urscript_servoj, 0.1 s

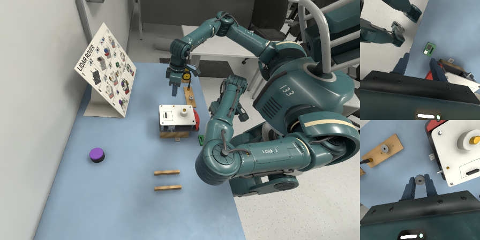R joints 103 25 -102 89 -77 85 -120, 490 -87 136, 0 0 -100, -2 100 0, 25. L joints 93 26 -87 131 94 -91 40, 279 51 120, 0 0 -100, 90 43 0, 54. Torso joints 380. Base. Camera 436 550 675, 0 -66 -75, -98 -14 12
servoj([1.8059, 0.4356, -1.7744, 1.5481, -1.3503, 1.4767, -2.0864]) # right
rq_move(198) # right
servoj([1.6199, 0.4471, -1.5234, 2.2804, 1.6481, -1.5953, 0.7039]) # left
rq_move(130) # left
set_torso([0.380])
set_base([0.000, 0.000, 0.0000])

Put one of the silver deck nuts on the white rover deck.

servoj([1.7942, 0.2740, -1.7350, 1.3487, -1.3423, 1.5193, -2.4640]) # right
rq_move(255) # right
servoj([1.6164, 0.4479, -1.5269, 2.2813, 1.6423, -1.5925, 0.7035]) # left
set_torso([0.381])
